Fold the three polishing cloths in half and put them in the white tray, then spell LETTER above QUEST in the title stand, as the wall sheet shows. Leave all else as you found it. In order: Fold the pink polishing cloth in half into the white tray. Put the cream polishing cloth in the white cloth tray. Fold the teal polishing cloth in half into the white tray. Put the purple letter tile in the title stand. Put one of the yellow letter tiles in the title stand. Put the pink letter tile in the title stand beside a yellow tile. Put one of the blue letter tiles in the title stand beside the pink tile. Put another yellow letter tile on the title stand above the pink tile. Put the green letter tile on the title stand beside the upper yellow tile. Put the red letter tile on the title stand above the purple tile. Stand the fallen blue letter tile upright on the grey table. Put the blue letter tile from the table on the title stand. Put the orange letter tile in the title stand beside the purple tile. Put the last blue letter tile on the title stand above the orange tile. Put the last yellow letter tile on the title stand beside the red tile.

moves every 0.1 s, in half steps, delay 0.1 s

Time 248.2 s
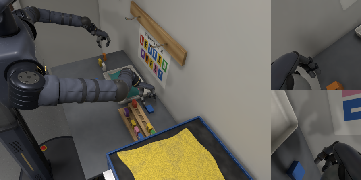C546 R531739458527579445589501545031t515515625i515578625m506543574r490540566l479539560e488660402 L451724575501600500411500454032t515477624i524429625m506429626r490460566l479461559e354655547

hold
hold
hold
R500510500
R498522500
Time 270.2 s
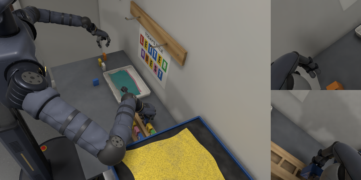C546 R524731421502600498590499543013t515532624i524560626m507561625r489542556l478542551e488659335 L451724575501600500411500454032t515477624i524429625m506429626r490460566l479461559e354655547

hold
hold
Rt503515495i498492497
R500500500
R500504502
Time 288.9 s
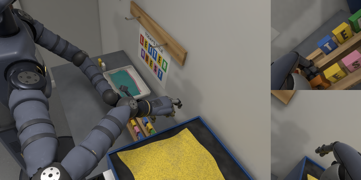C546 R538671384538591518582458539096t515488623i524606624m507606626r490540566l478539559e459630297 L503742430500600499410500457013t515469625i523441625m506441626r490458556l478458551e432685485

hold
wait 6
Lt501489497i499505498m500505498
Lt500497499i500501499m500501499
Lt500501500i500499500m500499500
Lt500502500i500498500m500497500
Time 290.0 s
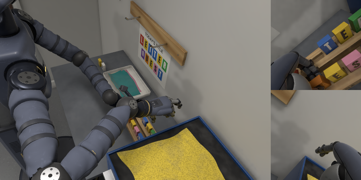C546 R538671384538591518582458539096t515488623i524606624m507606626r490540566l478539559e459630297 L503742430500600500410500457015t515470625i523440625m506441626r490458556l478458551e432685485

Lt500503500i500496500m500496500
Lt500504500i500495500m500493500
Li500495500m500491500r500502503l500501501
Lt500501500m500490501r500502506l500502505
Lt500498499m500490501r500501505l500501504
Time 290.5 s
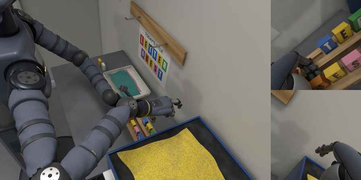C546 R538671384538591518582458539096t515488623i524606624m507606626r490540566l478539559e459630297 L503742430500600500410500457024t515475625i523434625m506437624r490459557l478459551e432685485

Lt500498500m500492502r500500503l501501506
Lr500500502
Lm501492503r500500502l501501504
L502500501r500500502l500500502
L502494501m501492503r500500502
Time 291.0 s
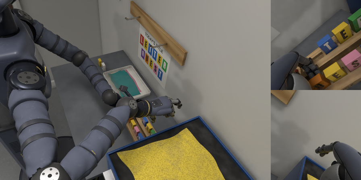C546 R538671384538591518582458539096t515488623i524606624m507606626r490540566l478539559e459630297 L503742430500600500410500457024t515473625i523434625m506435624r490459563l479461559e432685485

L502484501r500500502l500500501
L500472502r500500502e515480513
L500466500m500499500e523470517
L500466500m500505499e517478510
L500470498e509488504
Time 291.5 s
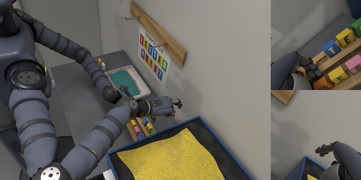C546 R538671384538591518582458539096t515488623i524606624m507606626r490540566l478539559e459630297 L503736430500600499410500457028t515473625i523434625m507428627r490459566l479461560e435682487

L500474498m500505499
L500482500
hold
hold
hold
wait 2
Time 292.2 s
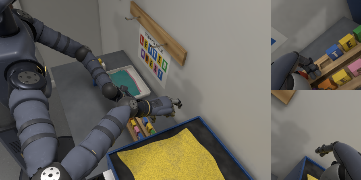C546 R538671384538591518582458539096t515488623i524606624m507606626r490540566l478539559e459630297 L503731430500600499410500457025t515473625i523434625m507433626r490459566l479461560e436680488

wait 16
L481496515500508500500t500503500i500496500m500496500
L464492529500516500500
L448490543500524500500
L438490551500530500500e464492591
L437492556500532500500e459484596
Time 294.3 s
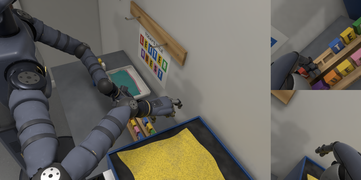C546 R538671384538591518582458539096t515488623i524606624m507606626r490540566l478539559e459630297 L494729437500600500404500471031t515476625i523430625m507429626r490459566l479461560e430680504

L441492555500534500500e452482591
L449496555500534502500e448478586
L456500558499532502500e449470582
L459502561498532500500e444464579
L459502563500532500500
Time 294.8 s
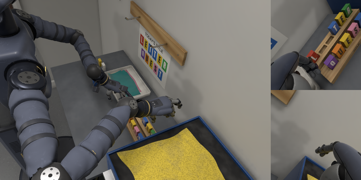C546 R538671384538591518582458539096t515488623i524606624m507606626r490540566l478539559e459630297 L481728451500600500400500499032t515476625i523430625m507429626r490459566l479461560e419675524

L461502562500534500500
L463502560500534500500
L462500558500532500500
L460502557498532500500
L460500559498532500500
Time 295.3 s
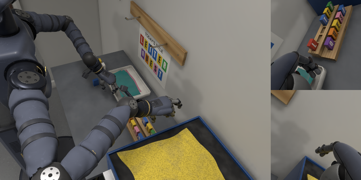C546 R538671384538591518582458539096t515488623i524606624m507606626r490540566l478539559e459630297 L470729468500600500405500531032t515476625i523430625m507429626r490459566l479461560e402663541

L459500563500532502500e451438538
L459500561500534502500e458434532
L459498561500534500500e461434526
L461498561500532500500
L463500560500532502500
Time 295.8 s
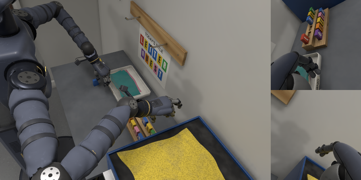C546 R538671384538591518582458539096t515488623i524606624m507606626r490540566l478539559e459630297 L458728485500600500419500559032t515476625i523430625m507429626r490459566l479461560e388647551

L462500556500532502500
L461502554500530500500
L462510550498528500500e453506503
L465518545498526500500
L476528530500518500500
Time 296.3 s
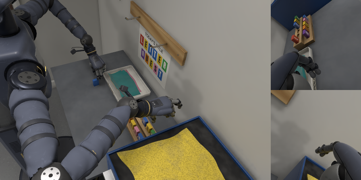C546 R538671384538591518582458539096t515488623i524606624m507606626r490540566l478539559e459630297 L448729500500600499439501579032t515476625i523430625m507429626r490459566l479461560e378637554

L491534514500510500500
L499524502
hold
hold
L498500500
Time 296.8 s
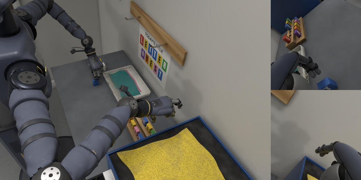C546 R539671384538591518582458539096t515488623i524606624m507606626r490540566l478539559e459630297 L445735504500600499447501585032t515476625i523430625m507429626r490459566l479461560e376641554

hold
hold
hold
hold
hold
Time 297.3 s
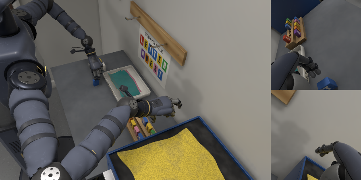C546 R538671384538591518582458539096t515488623i524606624m507606626r490540566l478539559e459630297 L445735505500600499447501585032t515476625i523430625m507429626r490459566l479461560e376641554

hold
hold
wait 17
L500506500497500505500
L500512500494498512500
L502520500493498512500
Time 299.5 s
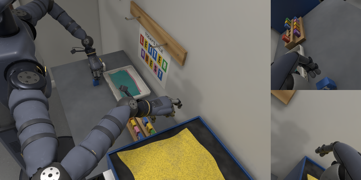C546 R538671384538591518582458539096t515488623i524606624m507606626r490540566l478539559e459630297 L444736504497600497446501584032t515476625i523430625m507429626r490459566l479461560e376641554

L504526499492500510500
L502530500494500510500
L500532502496500507500
L500526502
L500518498
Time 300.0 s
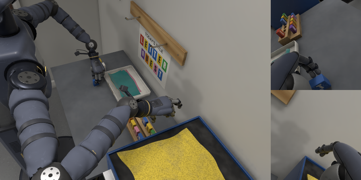C546 R538671384538591518582458539096t515488623i524606624m507606626r490540566l478539559e459630297 L444744504489599491446501584032t515476625i523430625m507429626r490459566l479461560e382647552

L500510500
hold
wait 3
Lt500493500i500504500m500506500
hold
Lt500493500i500505500m500506500
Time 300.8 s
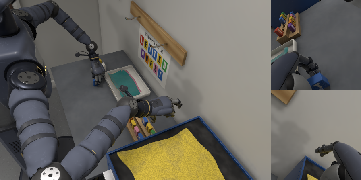C546 R538671384538591518582458539096t515488623i524606624m507606626r490540566l478539559e459630297 L444746504489599492446501584027t515473625i523431625m507432626r490459566l479461560e383648552

Lt500494499i500505500m500506499
Lt500495500i500505500m500506500
Lt500495500i500505500m500506500
Lt500499500i500501500m499501500
Lt501494498i500502499m499503498l500500499
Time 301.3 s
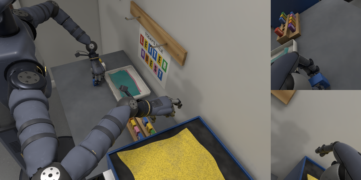C546 R538671384538591518582458539096t515488623i524606624m507606626r490540566l478539559e459630297 L445745504489599492446501584015t515468625i524437626m507439626r490459566l479461560e383648552

Lt501488496i499504499m499505497r500500497l500500497
Lt502484495i499506498m500507497l501500497
Lm500507497r500500497
Lt501485495i499508498m500508497r500500497l501499498
Ll501500498
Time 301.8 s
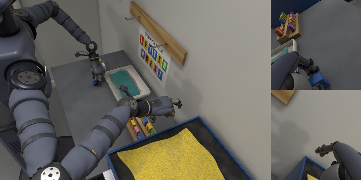C546 R538671384538591518582458539096t515488623i524606624m507606626r490540566l478539559e459630297 L444746504489599492446501584014t515466625i523437625m507439625r490460563l479461557e382648552

Lr500500497l500500498
Lr500500497l500500498
hold
Lr500499497l500499498
hold
hold
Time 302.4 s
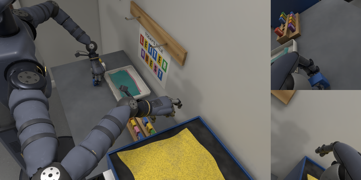C546 R538671384538591518582458539096t515488623i524606624m507606626r490540566l478539559e459630297 L444746504489599492446501584013t515466624i524438626m507439626r490459558l479460553e382648552

Lr499499499l500499499
hold
hold
Lr500499499l500499499
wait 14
L500496500
L500490500
L500484500
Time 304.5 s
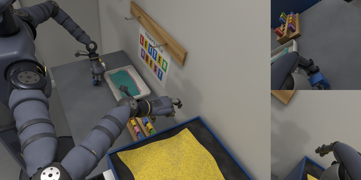C546 R538671384538591518582458539096t515488623i524606624m507606626r490540566l478539559e459630297 L445745504489599492446501584013t515466624i524438626m507439626r490457556l478458551e382648552

L500480500e501482504
L502472500500498500500
L507462496500494500500
L513458485500486502500
L518458473500478500500t500486495
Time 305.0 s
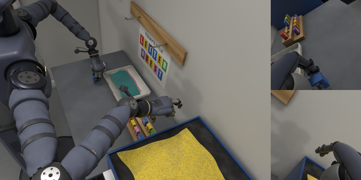C546 R538671384538591518582458539096t515488623i524606624m507606626r490540566l478539559e459630297 L446737504489599491443501582013t515466624i524438626m507439626r490457556l478458551e381643553

L521462468500472498500
L525466465500468500500
L529474458500468500500e525480500
L534482451498470500500e526506496
L541488445498470500500e527530492
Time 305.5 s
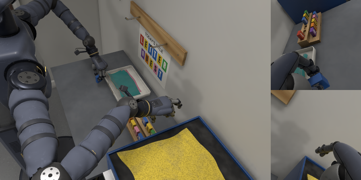C546 R538671384538591518582458539096t515488623i524606624m507606626r490540566l478539559e459630297 L453728493492599489423501564013t514467624i523438626m507439626r490457556l478458551e384637553

L544490442500468500500e530546487
L547490440500468498500
L552488441500468498500
L552488441500468498500
L550492441500468498500
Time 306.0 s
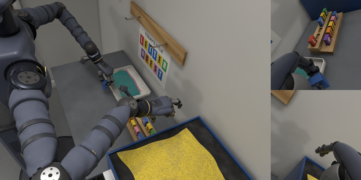C546 R538671384538591518582458539096t515488623i524606624m507606626r490540566l478539559e459630297 L466725477496599486408501538013t514467624i523438626m507439626r490457556l478458551e393649550

L547494440500466498500
L547492440500466498500e561548455
L546492440500468498500
L546494440500470498500
L545494436500470500500
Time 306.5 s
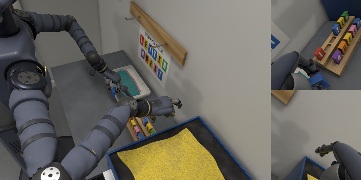C546 R538671384538591518582458539096t515488623i524606624m507606626r490540566l478539559e459630297 L480723460501599485400503508013t514467624i523438626m507438626r490457556l478458551e409663538

L545492436502468500500t502486496
L545496438502468500500e564528423
L547498440500470498500e560522422
L552498443500474498500e555518419
L557496446500476500500e551512418
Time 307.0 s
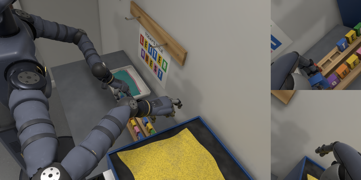C546 R538671384538591518582458539096t515488623i524606624m507606626r490540566l478539559e459630297 L493722443506599486402503479013t514467624i523438626m507439626r490457556l478458551e426673518

L565496452502480500500e547502421
L570498457501484498500e542496426
L573500471500490498500e535490438
L570508484500494498500e529488450
L552528496500496498500e520490464
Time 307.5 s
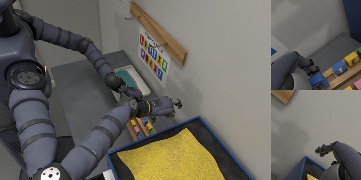C546 R538671384538591518582458539096t515488623i524606624m507606626r490540566l478539559e459630297 L512722432508599488407503464013t514467624i523438626m507439626r490457556l478458551e438673497

L531548501e507500478
L515550503
L503540503
L499522502
hold
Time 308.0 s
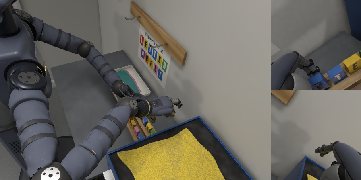C546 R538671384538591518582458539096t515488623i524606624m507606626r490540566l478539559e459630297 L518733432508599488407503463013t514467624i523438626m507439626r490457556l478458551e440674491

hold
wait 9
Lt503486495i499507497
hold
hold
hold
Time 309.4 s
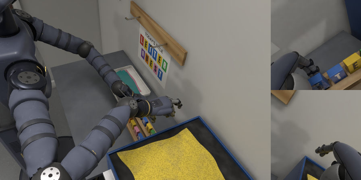C546 R538671384538591518582458539096t515488623i524606624m507606626r490540566l478539559e459630297 L518733432509599488407504463013t515467624i524438625m507439625r490457556l478458551e440674491

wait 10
Lt501486496i499507498
L500500500
L502500500500496500500
L503500497500492500500
L501502498500494500500
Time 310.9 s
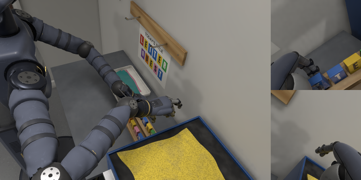C546 R538671384538591518582458539096t515488623i524606624m507606626r490540566l478539559e459630297 L519733432509599488408504462013t515467624i524438625m507439625r490457556l478458551e440674490

L500504498
L500506500
L500508500
L500510500
L500512500
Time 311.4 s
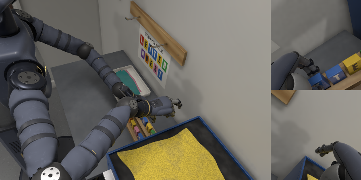C546 R538671384538591518582458539096t515488623i524606624m507606626r490540566l478539559e459630297 L519735431509599488409504459013t515467624i524438625m507439625r490457556l478458551e440675488

L501514498
L501516498
hold
hold
hold
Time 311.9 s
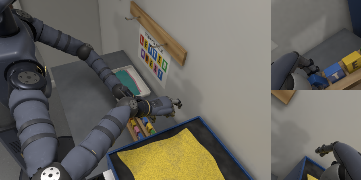C546 R538671384538591518582458539096t515488623i524606624m507606626r490540566l478539559e459630297 L519737431509599488409504459013t514467624i523439625m507439625r490457556l478458551e439676488

hold
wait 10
Lm499508496
hold
hold
hold
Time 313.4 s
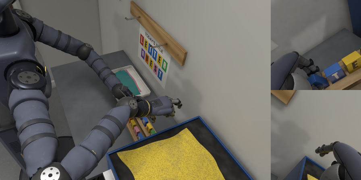C546 R538671384538591518582458539096t515488623i524606624m507606626r490540566l478539559e459630297 L519737431509599488409504459013t514467624i523439625m506439625r490457556l478458551e439676488

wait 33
Lt503485496m500508497
hold
hold
hold
L502496500
L502488500
L502484500
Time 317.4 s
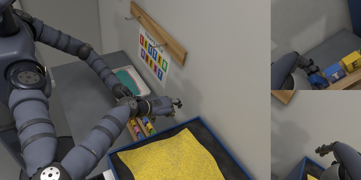C546 R538671384538591518582458539096t515488623i524606624m507606626r490540566l478539559e459630297 L519737431509599488409503459013t515467625i523439625m507439625r490457556l478458551e440676488

L502486501502498500500
L502492501507498503500
L501496498511500504500
L501500496512500506500
L500502498512498506500
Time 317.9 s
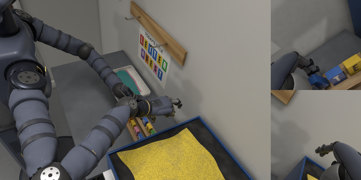C546 R538671384538591518582458539096t515488623i524606624m507606626r490540566l478539559e459630297 L519734431508599492409504459013t515467625i524439625m507440625r490457556l478458551e441674486

L500502498514498505500
L501502498514500505500
L501502496511500504500
L501502496511498504500
L501502498514498505500e512486471
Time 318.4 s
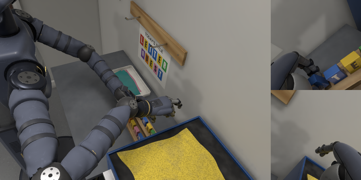C546 R538671384538591518582458539096t515488623i524606624m507606626r490540566l478539559e459630297 L520735431503600504409504459013t516467625i524439625m507440625r490457556l478458551e443672479

L501500496514500505500
hold
L500500500
hold
hold
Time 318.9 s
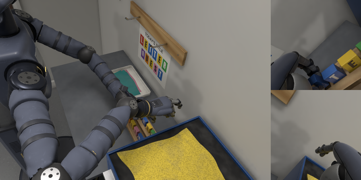C546 R538671384538591518582458539096t515488623i524606624m507606626r490540566l478539559e459630297 L520735430500599512409505458013t516467625i524439625m507440625r490457556l478458551e445670474

hold
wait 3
Lt501484495m499507497
hold
hold
hold
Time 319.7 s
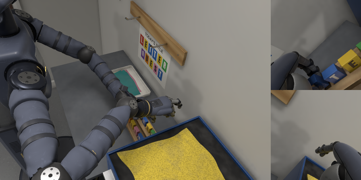C546 R538671384538591518582458539096t515488623i524606624m507606626r490540566l478539559e459630297 L520735430500599512409505458013t515467625i523439625m507439625r490457556l478458551e445670474

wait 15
L498500500500502502500
L498498500
L500498500499504502500
L500500498499504502500
hold
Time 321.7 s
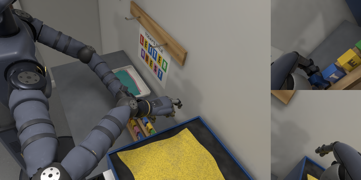C546 R538671384538591518582458539096t515488623i524606624m507606626r490540566l478539559e459630297 L520735430499599512408504460013t515467625i523439625m507439625r490457556l478458551e445670474

hold
hold
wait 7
Lt500484495i499506499
hold
hold
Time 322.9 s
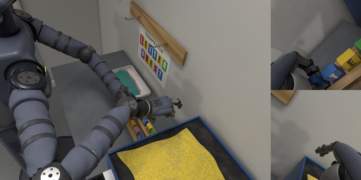C546 R538671384538591518582458539096t515488623i524606624m507606626r490540566l478539559e459630297 L520735430498599512408503461013t515467625i523438625m507439625r490457556l478458551e445670474

hold
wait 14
L498502500
L498504500
L499506502t502484495i499506498
L498506500
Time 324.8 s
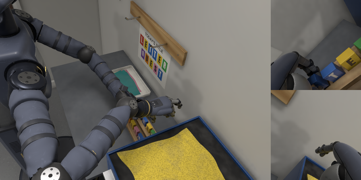C546 R538671384538591518582458539096t515488623i524606624m507606626r490540566l478539559e459630297 L519736430498599512408503461013t514467625i523439626m507439625r490457556l478458551e445670474

L500506500
L500506500
L500506502
L499506504
L499508504
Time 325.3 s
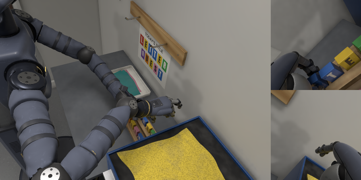C546 R538671384538591518582458539096t515488623i524606624m507606626r490540566l478539559e459630297 L520737430499599512408503461013t515467625i523438626m506439625r490457556l478458551e445671474

L499508504
L499506504500500500500
hold
hold
hold
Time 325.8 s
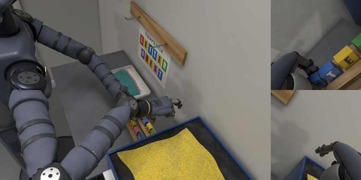C546 R538671384538591518582458539096t515488623i524606624m507606626r490540566l478539559e459630297 L519738430499599511408503461012t516466624i523439625m506439625r490457556l478458551e444671474

Lt499486495
hold
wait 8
Lt498485495i499507497
hold
hold
